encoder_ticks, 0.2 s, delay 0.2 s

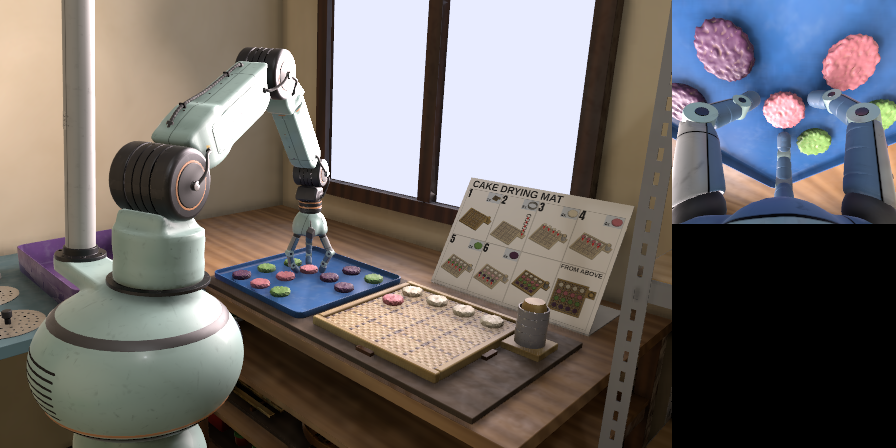R joints -24 54 83 -3 39 -84, 520 244 833, -1 0 -100, -35 94 0, 60, tips 0 -38 146, 33 19 147, -33 19 146. Torso joints 315. Base. Camera -440 -858 1349, 67 70 -26, 73 -69 2
1770,2660,2993,2018,2496,1094,60,0,-38,146,33,19,147,-33,19,146,315,0,0,2048

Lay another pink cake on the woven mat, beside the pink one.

1770,2660,2994,2017,2494,1094,43,0,-27,146,23,13,147,-23,13,146,315,0,0,2048
